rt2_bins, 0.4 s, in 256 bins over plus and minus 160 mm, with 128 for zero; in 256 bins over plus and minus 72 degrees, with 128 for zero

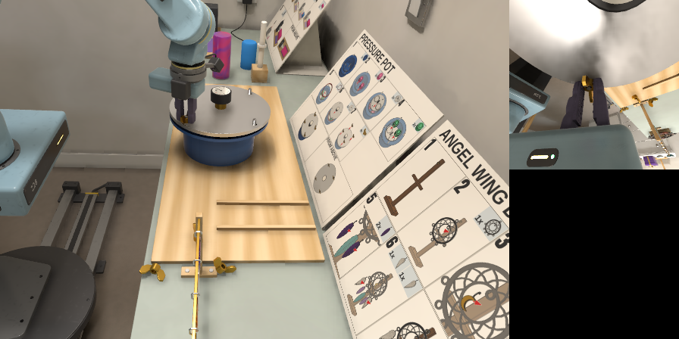R 520 -20 134, 0 0 -100, 92 -39 0, 14. Base. Camera 565 -737 549, 11 79 -60, 99 -8 8

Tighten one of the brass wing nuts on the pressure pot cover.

0 127 126 128 128 128 99 255 128 128 128
